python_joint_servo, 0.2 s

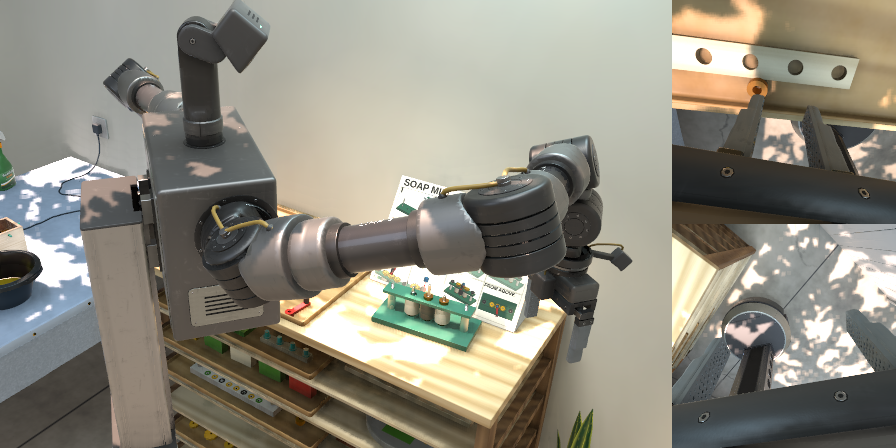R joints 120 42 -115 97 -84 22 141, 532 -353 373, 0 0 -100, 0 -100 0, 110. L joints 76 112 -132 126 -39 -24 122, 93 542 79, 0 0 -100, 52 -85 0, 38. Torso joints 901. Base. Camera -66 -1075 1029, 27 84 -47, 95 -30 2
right.servo_j([2.099, 0.730, -2.008, 1.690, -1.458, 0.376, 2.466])
right.gripper.move(0.110)
left.servo_j([1.322, 1.950, -2.298, 2.199, -0.680, -0.414, 2.133])
left.gripper.move(0.038)
torso.move(0.901)
base.move(0.000, 0.000, 0.000)

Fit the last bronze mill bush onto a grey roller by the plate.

right.servo_j([2.098, 0.729, -2.009, 1.687, -1.457, 0.376, 2.465])
left.servo_j([1.332, 1.989, -2.372, 2.129, -0.597, -0.378, 2.137])
